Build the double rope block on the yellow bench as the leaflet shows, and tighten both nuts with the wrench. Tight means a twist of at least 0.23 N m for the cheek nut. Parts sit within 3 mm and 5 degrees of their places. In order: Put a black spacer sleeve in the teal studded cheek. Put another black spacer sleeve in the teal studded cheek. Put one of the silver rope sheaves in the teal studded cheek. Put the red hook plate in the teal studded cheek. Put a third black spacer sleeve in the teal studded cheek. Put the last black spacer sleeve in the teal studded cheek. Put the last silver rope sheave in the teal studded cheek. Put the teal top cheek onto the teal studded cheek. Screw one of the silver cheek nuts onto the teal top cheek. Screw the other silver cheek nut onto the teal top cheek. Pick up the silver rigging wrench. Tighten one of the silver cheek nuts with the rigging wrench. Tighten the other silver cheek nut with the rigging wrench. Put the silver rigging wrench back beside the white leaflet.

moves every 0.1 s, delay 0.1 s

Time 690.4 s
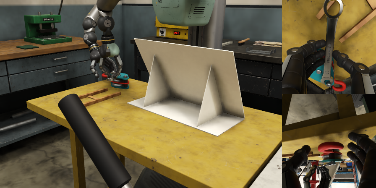C519 R453594607540574446580500560079t500451645i523547647m500548646r477548646e450494701 L467584562509600498400509501013t500515644i523485646m500485646r477484646e492478506

L501500500501500500500
L501499500
hold
hold
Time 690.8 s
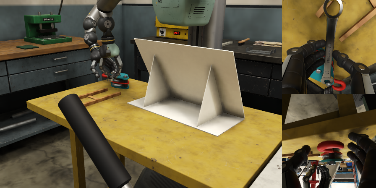C519 R454594606540574446580500560079t500451645i523547647m500548646r477548646e450494700 L467584563509600499400509500013t500515644i523485646m500485646r477484646e492479505

L502499501
L501499502
L500500503
L500500504
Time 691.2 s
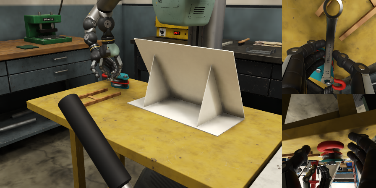C519 R454594606540574446580500560079t500451645i523547647m500548646r477548646e450494701 L467584563509600499400509500013t500515644i523485646m500485646r477485646e492479506

L501500504
R502499499 L501499503
hold
hold
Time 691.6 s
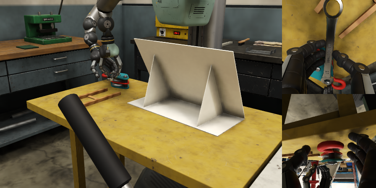C519 R454594606540574446580500560079t500451645i523547647m500548646r477548646e450494700 L466584565509600499400509500013t500515644i523485646m500485646r477485646e491479507

hold
L501499500
L501499501
R500499499 L501499503t500490496i500505499
L500499504
R500499499 L500499503
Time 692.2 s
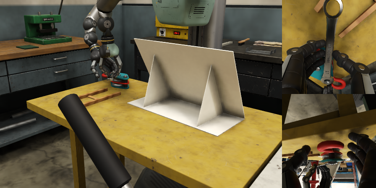C519 R454594606540574446580500560079t500451645i523547647m500548646r477548646e450494700 L466584566509600499400509500013t500515644i523485646m500485646r477485646e491479508

L501499502i500506498m500507498r500505499
R501499499 Lt500495498i500504499m500503500r500503500
Lt500508504i500497502m500496503r500497503
Lm500496502r500496502
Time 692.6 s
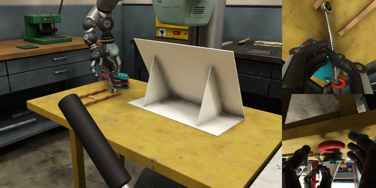C519 R453594606540574446580500560079t500451645i523547647m500548646r477548646e450494700 L466584567509600499400509500000t500506641i523491644m500491644r477490644e491479509

hold
hold
R501499501 L502497497500499500500t500504500i500497500m500498500r500498500
R500499504 L502494493500497500500t500506500i500494500m500494500r500495500
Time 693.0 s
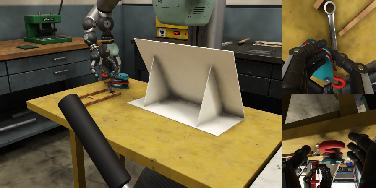C519 R453594606540574446580500560079t500451645i523547647m500548646r477548646e450494700 L466584567509600499400509501009t500514645i523487647m500487646r477487646e491479509

R498498508 L503491489500494501500t500509500i500491500m500491500r500491500
R497497511 L504491487500492501500t500511500i500489500m500489500r500489500
R495496514 L504494484500489501500t500511500i500490500m500489500r500489500e507495486
R492496516 L504498482500486501500i500493500
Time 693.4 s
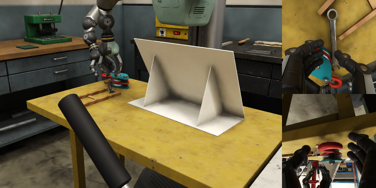C519 R452594609540574446580500560079t500451645i523547647m500548646r477548646e451493702 L467581563508600500401508492024t500522645i523479647m500479646r477479646e493478504

R489497517 L504500481500485502500
R488497517500500499500 L504500480500485502500
R488496515 L503500481499485501500
R489496514 L503501481499485501500
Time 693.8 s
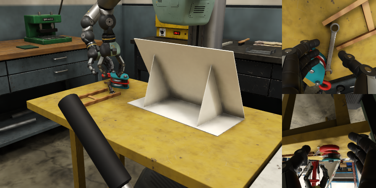C519 R447593617541573445580500560079t500451645i523547647m500548646r477548646e454491705 L468581555505600502405506471039t500529645i523473647m500472646r477472646e497478496

R491497512 L503501483500487501500
R494497511 L503501486500490501500
R496498507 L502500489499492501500
R498499504 L502499492499494501500
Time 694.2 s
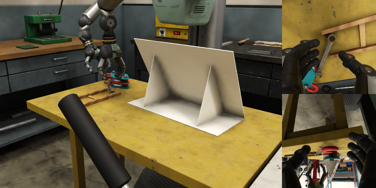C519 R443591623541573445580500560079t500451645i523547647m500548646r477548646e455490706 L468582547504600502412504452040t500529645i523472647m500472646r477472646e501479489

hold
L501500499
R501499500
hold
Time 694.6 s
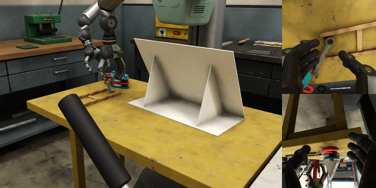C519 R442591624541573445580500560079t500451645i523547647m500548646r477548646e455490706 L468582545503600501415503447040t500529645i523472647m500472646r477472646e502479488

Lt500501500i500499500
Lt500507502i500489502m500494502r500489503
Lt500522505i500469502m500479504r500466502
Lt500537503i500440491m500468503r500447495
Lt500537499i500444486m500461498r500440483
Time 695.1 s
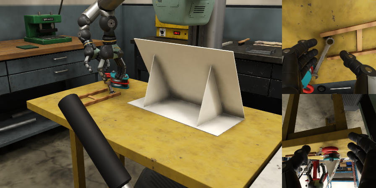C519 R442591624541573445580500560079t500451645i523547647m500548646r477548646e455490706 L468582545503600501415503448052t500535647i523462649m500465648r477461649e502479488

Lt500530495i500460485r500456481
Lt500517495i500478487r500480489
Lt500509497i500488491r500490492
Li500493494
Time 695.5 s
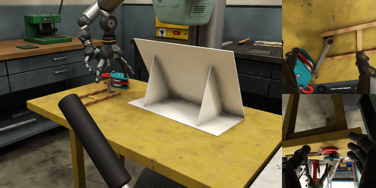C519 R442591624541573445580500560079t500451645i523547647m500548646r477548646e455490706 L468582545503600501415503448125t500571646i523405635m500428647r477403634e502479488

Lt500497500m500501500
L502500499t500491500m500505500
L502501499t500488500m500509500
L502503500t500490499m500510499
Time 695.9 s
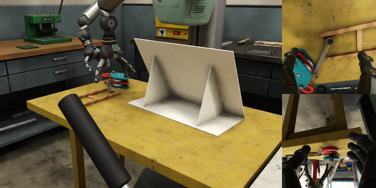C519 R442591624541573445580500560079t500451645i523547647m500548646r477548646e455490706 L468582545503600501415503448124t500571646i523398629m500429647r477398630e502479488

L501504500t500492499m500510499
L501505500t500494500m500510500
L501506499t500494500m500511500
L502507499t500494500m500512500
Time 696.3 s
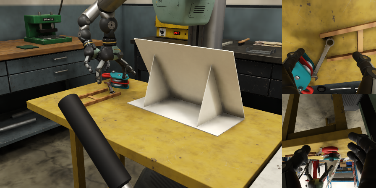C519 R442591624541573445580500560079t500451645i523547647m500548646r477548646e455490706 L468584545503600501415503448101t500560645i523398629m500441646r477398630e502480488

L502507500t500493500m500512500
L501507500t500493499m500512500
L501507499t500493499m500512500
L501507499t500492500m500512500
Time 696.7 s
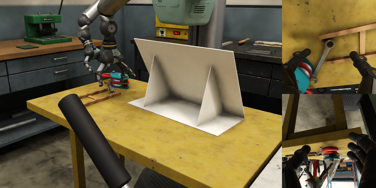C519 R442591624541573445580500560079t500451645i523547647m500548646r477548646e455490706 L468587545503600501415503448080t500553645i523398629m500455646r477398630e502483489

L502507500501499500500t500492500m500512500
L502506500t500491500m500512500
L501506500t500491500m500505500
L501506500t500491500m500505500
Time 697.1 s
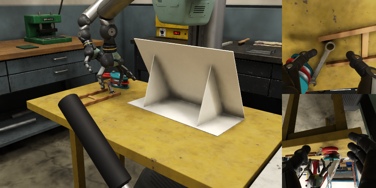C519 R442591624541573445580500560079t500451645i523547647m500548646r477548646e455490706 L468591545503600502415504447058t500545645i523398629m500469647r477398630e502485489

L502507500t500490500m500503500
L502506499t500489500
L502504499t500499500m500502500
L502503499t500496499i500502502m500509498r500502502
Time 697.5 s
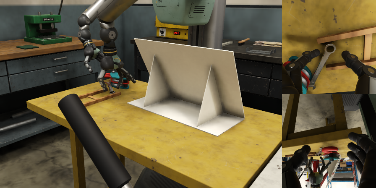C519 R442592624541573445580500560079t500451645i523547647m500548646r477548646e455490706 L468594545503600502415504447043t500535645i523398629m500474646r477398630e502487489

L502502499t500498500i500499500m500501500r500499499
L501501500t500495500m500499500
Lt500495500m500496501r500499499
Lt500499500m500499500
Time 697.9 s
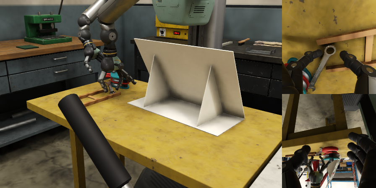C519 R442591624541573445580500560079t500451645i523547647m500548646r477548646e455490706 L469595545503600502415504447037t500532645i523397629m500477646r477398630e502488489

Lt500496499i500502502m500508498r500502502
Lt500498500i500501500m500499500r500500501
L501500499t500497500m500503500
L501501499t500499500m500495501r500499499
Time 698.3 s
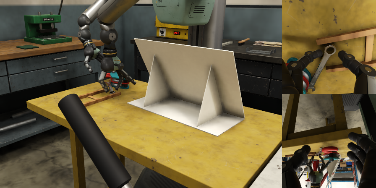C519 R442591624541573445580500560079t500451645i523547647m500548646r477548646e455490706 L469595545503600502415504447031t500528644i523398630m500479645r477398630e502488489

L502503499i500496496
L502504499i500496496
L502505499500501501500i500496496
L501504499i500496496
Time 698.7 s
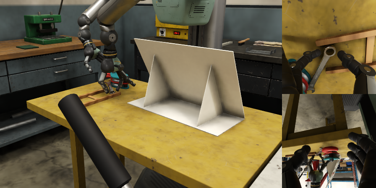C519 R442591624541573445580500560079t500451645i523547647m500548646r477548646e455490706 L469596545503600502415504447034t500527645i523401632m500475646r477399631e502489489

L501503499i500496496
L501503500i500496496
hold
L501501500
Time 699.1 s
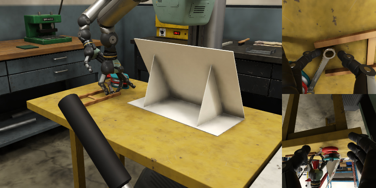C519 R442591624541573445580500560079t500451645i523547647m500548646r477548646e455490706 L468598545503600502415503448035t500527645i523402633m500475646r477399631e502490489

hold
Li500496496
Lt500501501
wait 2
L501501500i500494494
L501502500500500500500
Li500496496
L501502501i500496496
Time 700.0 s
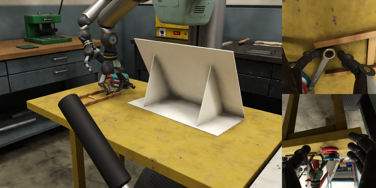C519 R442591624541573445580500560079t500451645i523547647m500548646r477548646e455490706 L468599545502600501415502447034t500526645i523401632m500475646r477399631e502490490

Lt500499500m500501500
Lt500496500i500496496m500504500
L501502500
Lt500496500m500504500
Lt500496500m500504500
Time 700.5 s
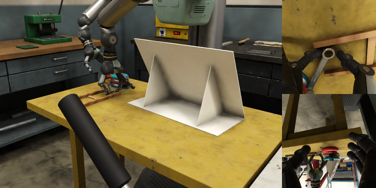C519 R442592624541573445580500560079t500451645i523547647m500548646r477548646e455490706 L468599545502600501415502447029t500524645i523402633m500478646r477399631e502490490

Lt500496500m500504500
Lm500504500
Lt500500501m500501500
Lt500495499i500497497m500508498r500500499
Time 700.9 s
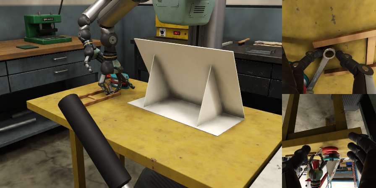C519 R442591624541573445580500560079t500451645i523547647m500548646r477548646e455490706 L468599545502600501415502448025t500523645i523402633m500480647r477399631e502490490

Lt500490497i500501500m500515494r500503503
Lt500487495i500503503m500519492r500506505
Li500504503m500517493r500507505
Lt500487496i500504503m500517494r500507505
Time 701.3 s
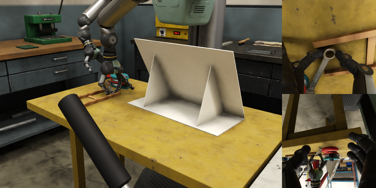C519 R442592624541573445580500560079t500451645i523547647m500548646r477548646e455490706 L468599545502600501415502448021t500522644i523406636m500482646r477403634e502490490

Li500504503r500506505
Li500505503m500518493r500507504
Li500503502
Lt500489497r500501501
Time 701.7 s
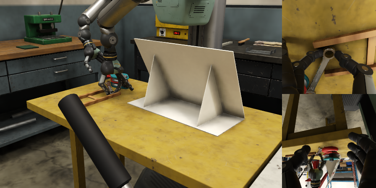C519 R442591624541573445580500560079t500451645i523547647m500548646r477548646e455490706 L468599545502600501415502448021t500520644i523411640m500482646r477412641e502490490

Li500503502
hold
Li500502501
L503500500499500499500
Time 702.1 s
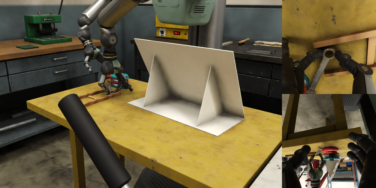C519 R442591624541573445580500560079t500451645i523547647m500548646r477548646e455490706 L468599545502600501415502448021t500521644i523414642m500482646r477413641e502490490

L503498500498500499500
L502496501498500499500i500502501r500499499
L501494501497500499500
L501493501497500499500
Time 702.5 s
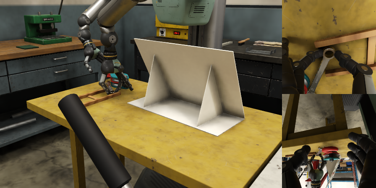C519 R442592624541573445580500560079t500451645i523547647m500548646r477548646e455490706 L468598545503600498415502448021t500520644i523415642m500482646r477413641e500490491

L501493501497500500500i500502501
L501496501498500500500
L501498500
Li500502501
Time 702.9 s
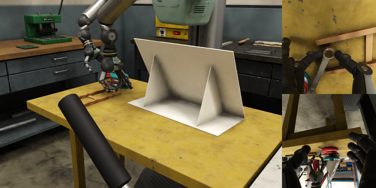C519 R442591624541573445580500560079t500451645i523547647m500548646r477548646e455490706 L468596546504600494415500448021t500520644i523417643m500482646r477416643e498488494

L501499499
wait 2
L500495500498500500500e496495506
L499491500496499500500
L499488501494499499500e490487516
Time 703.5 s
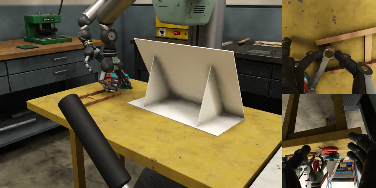C519 R442591624541573445580500560079t500451645i523547647m500548646r477548646e455490706 L468595545504600493415500448021t500520644i523418644m500482646r477416643e498487495

L501488501493500498500e488485520
L500487501493499498500e488484521
L500486501493498498500
L501487499492498498500e490485522
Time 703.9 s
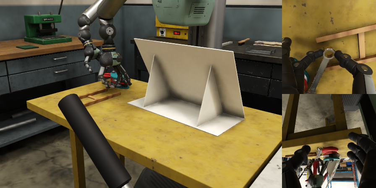C519 R442592624541573446580500560079t500451645i523547647m500548646r477548646e455490706 L467590546506598484415497447021t500520644i523418644m500482646r477416643e493481502

L501489496493497498500e492485520
L501492494495495499500
L502496491498495499500e499492505
L503498489499495499500
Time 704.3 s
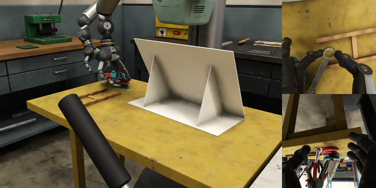C519 R442591624541573445580500560079t500451645i523547647m500548646r477548646e455490706 L467586544510596475418493443021t500520644i523418644m500482646r477416643e491475509

L502498488500494500500e502492497
L502499487500494500500
L501499486500494500500e503494495
L501500486500494500500
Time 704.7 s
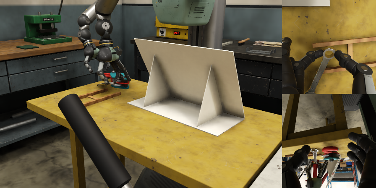C519 R442591624541573445580500560079t500451645i523547647m500548646r477548646e455490706 L467585539513596475423493436021t500520644i523418644m500482646r477416643e491472508

L501500487500494500500
L501499488500494501500
L502499487500494501500
L502498488500495500500
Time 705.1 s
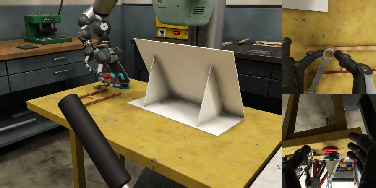C519 R442591624541573445580500560079t500451645i523547647m500548646r477548646e455491707 L467586534515596476429493430021t500520644i523418644m500482646r477416643e493471504

L501498490500495500500
L501499492500496500500
L501499494500497500500
L502499495
